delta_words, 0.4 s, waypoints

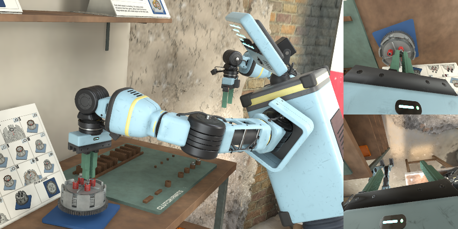R 292 411 2008, 0 100 0, 35 0 94, 100. L -188 465 1150, 0 100 0, -68 0 -74, 9. Base. Camera 602, 2 24 97, 100 -9 0

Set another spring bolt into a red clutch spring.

L down 2 close 9 B500500500
